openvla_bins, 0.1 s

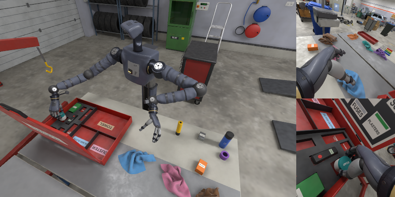R -741 139 1182, 0 74 67, 13 67 -73, 46, tips 15 16 124, 21 77 125, 4 78 125, -13 72 121, -27 74 109. L -5 224 855, -54 84 -1, -73 -47 50, 96, tips 15 10 124, 21 -104 125, 4 -104 125, -13 -105 122, -28 -103 103. Base. Camera 982, 1 -74 -67

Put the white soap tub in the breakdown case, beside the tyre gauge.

128 129 129 128 128 128 84 128 128 128 128 128 128 128 128 128 128 128 128 128 128 128 128 128 128 128 128 128 254 128 128 128 128 128 128 128 128 128 128 128 128 128 128 128 128 128 128
